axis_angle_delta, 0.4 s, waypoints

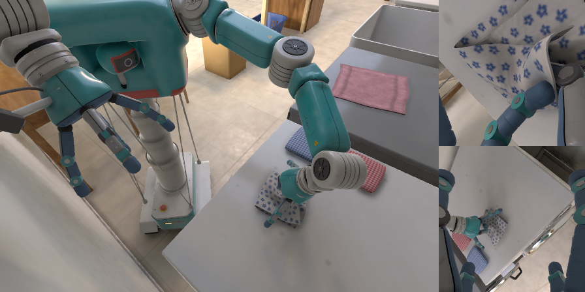R 557 165 327, 40 44 -80, -70 -42 -58, 126, tips 0 -73 123, 73 0 123, 0 73 124, -73 0 123. L 484 441 32, -33 -31 -89, 42 80 -43, 0, tips 0 22 120, 92 0 111, 0 31 88, -93 0 111. Camera 768 296 572, -65 1 -76, 8 100 -6

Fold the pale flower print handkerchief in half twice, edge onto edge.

right position: 0.0 0.0 0.0; thumb: 0.0 0.0 0.0; index: 0.0 0.0 0.0; middle: 0.0 0.0 0.0; ring: 0.0 0.0 0.0
left position: -0.2 1.0 -0.2; rotation: -0.65 -0.76 0.00 5.3; thumb: 0.0 -0.3 -0.1; index: 0.0 0.0 0.0; middle: 0.0 0.1 -0.1; ring: -0.1 0.0 0.0
